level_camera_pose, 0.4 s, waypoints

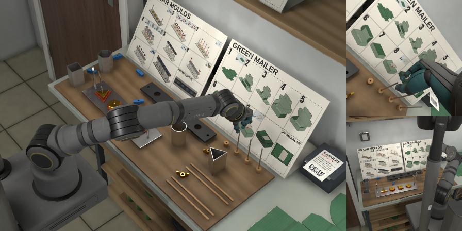R 231 1209 1140, 0 100 0, 76 0 65, 5, tips 12 26 105, 13 52 106, 5 37 62. Base. Camera 1349, 1 71 70, 100 -1 0
R558802535500600500576500565005t500500500i500500500m500500500 B500500500

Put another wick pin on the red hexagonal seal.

R558807535500600500576500565005t500499500m500500499
